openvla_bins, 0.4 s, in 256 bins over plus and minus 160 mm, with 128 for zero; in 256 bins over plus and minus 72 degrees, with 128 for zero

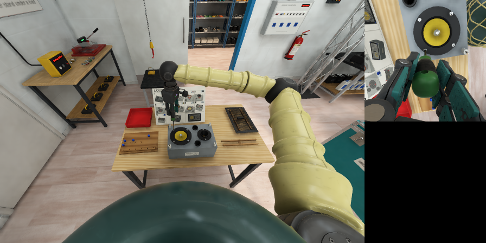R -55 -59 695, 0 67 74, -40 68 -61, 30. Base. Head -5 48. Camera 795, 0 -67 -74

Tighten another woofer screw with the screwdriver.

126 130 127 128 179 184 0 128 128 128 128 128
